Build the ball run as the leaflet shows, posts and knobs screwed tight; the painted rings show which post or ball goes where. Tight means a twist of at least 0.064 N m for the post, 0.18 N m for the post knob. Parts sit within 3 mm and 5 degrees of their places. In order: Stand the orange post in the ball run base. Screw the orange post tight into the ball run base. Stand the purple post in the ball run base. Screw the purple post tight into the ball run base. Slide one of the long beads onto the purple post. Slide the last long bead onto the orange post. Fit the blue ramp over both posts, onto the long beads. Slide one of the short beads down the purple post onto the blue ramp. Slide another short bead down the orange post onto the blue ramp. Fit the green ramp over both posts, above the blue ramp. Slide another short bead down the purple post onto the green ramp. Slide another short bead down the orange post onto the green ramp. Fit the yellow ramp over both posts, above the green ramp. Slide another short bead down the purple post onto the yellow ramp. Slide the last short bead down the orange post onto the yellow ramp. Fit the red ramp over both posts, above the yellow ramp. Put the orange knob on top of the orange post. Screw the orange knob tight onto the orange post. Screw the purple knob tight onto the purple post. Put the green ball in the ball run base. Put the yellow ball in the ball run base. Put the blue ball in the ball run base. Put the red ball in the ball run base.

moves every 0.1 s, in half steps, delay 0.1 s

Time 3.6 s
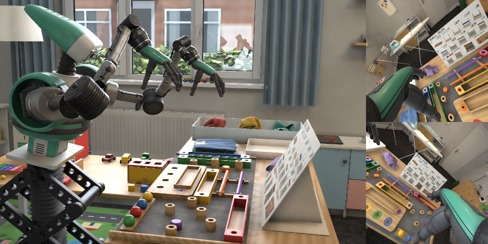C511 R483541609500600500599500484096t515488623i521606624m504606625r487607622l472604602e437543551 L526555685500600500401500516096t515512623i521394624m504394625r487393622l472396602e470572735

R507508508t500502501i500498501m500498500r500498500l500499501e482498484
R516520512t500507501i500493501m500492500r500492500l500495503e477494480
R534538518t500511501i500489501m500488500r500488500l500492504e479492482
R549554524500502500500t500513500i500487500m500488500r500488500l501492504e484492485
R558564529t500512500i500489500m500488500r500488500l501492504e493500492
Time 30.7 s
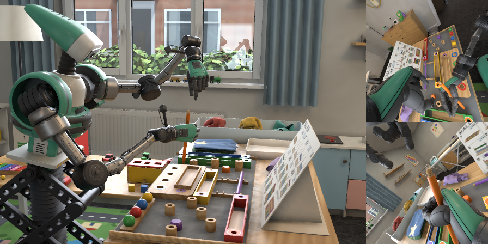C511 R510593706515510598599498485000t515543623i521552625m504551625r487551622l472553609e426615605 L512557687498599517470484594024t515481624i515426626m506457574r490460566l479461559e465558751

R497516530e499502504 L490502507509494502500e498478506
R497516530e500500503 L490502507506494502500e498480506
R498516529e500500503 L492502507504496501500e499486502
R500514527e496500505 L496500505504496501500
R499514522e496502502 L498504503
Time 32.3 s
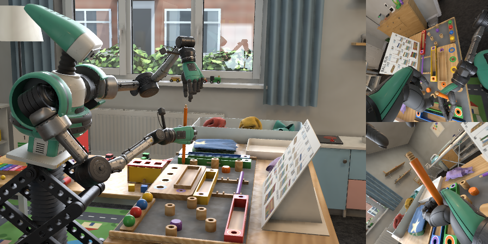C511 R508598716515510598599498485000t515543623i521552625m504551625r487551622l472553609e427614610 L507560690495597524465476591019t515477624i515430625m507457574r490460566l479461560e462556755

L497536510t500501500i500501500m500499500r500500501l501500500
L498536509t500497499i500504499m500500499r501500500l500500499
L500536510t500501501i500498501m500500501r500500501l500500501
L503534510t500498500i500502500l500499500
L503532510502500501500t501494499i501506499m500500498r500500498l501499498
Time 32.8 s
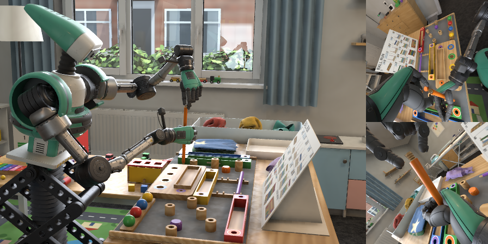C511 R508598716515510598599498485000t515543623i521552625m504551625r487551622l472553609e427614609 L506568692496597525464476590016t515475624i515432625m507457574r490460566l478461559e459560759

L502526507t500501500i500499500m499500500r499500500l501500500
L502516507r500500501
L502508504m500500502r500500501
hold
L503504502
hold
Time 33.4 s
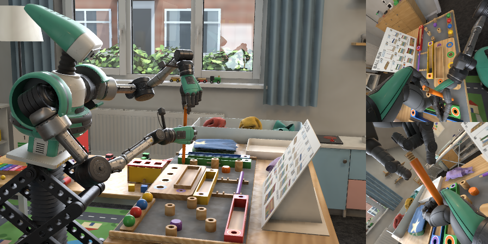C511 R508598716515510598599498485000t515543623i521552625m504551625r487551622l472553609e427614609 L506572693496597525464475590017t515476624i515431625m506457575r490460566l479461559e457561761

Lt500498500i500502500
L500502503t500496500i500505500
L499502502
Lt500496500i500505500
L502504501t500497500i500505500
Lt500497500i500505500
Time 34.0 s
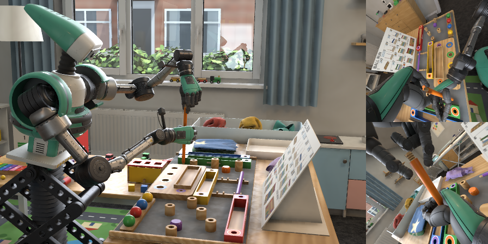C511 R508598716515510598599498485000t515543623i521552625m504551625r487551622l472553609e427614610 L505572693496597525464475590009t515471624i516438626m506457575r490460566l479461559e457561761

Lt500497500i500505500
Lt500497500i501505500
Lt500497500i501506500
Lt500501500i500502499
Lt500495499i500506498m500500499r500500499l500500499
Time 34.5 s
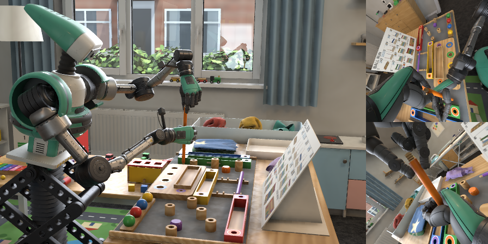C511 R508598716515510598599498485000t515543623i521552625m504551625r487551622l472553609e427614610 L505572693496597525464475590004t515469624i516443626m506457575r490460566l479461559e457561761

Lt501488497i502510496m500500497r500500497l500500497
Lt501485495i502513495
Lm500500497r500500497l501500497
Lt501486496i502514495m500500497r500500497
Rt501507498r500501500l500501500 Lt502486496m500500497r500500497l501499498
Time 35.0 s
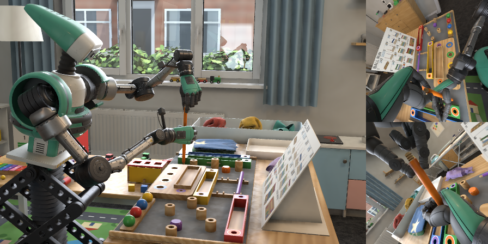C511 R508598716515510598599498485000t515543623i521552625m504551625r487551622l472553609e427614610 L505572693496597525464475590002t515467624i516444625m506457571r490460562l479461556e457561761

Rt501497500i500503500m500508501r500509501l498508502 Lm500500497r500500497l500500498
Rt500478502i501524502m500525503r499524502l498522503 Lm500500497r500500497l500500498
Rt501472502i501533500m500527501r500527501l500526501
Rt500470500i500524499m500525499r501525499l501521499 Lm500500497r500499498l500499498
Rt500482499i499514498m500514498r501514498l501513498
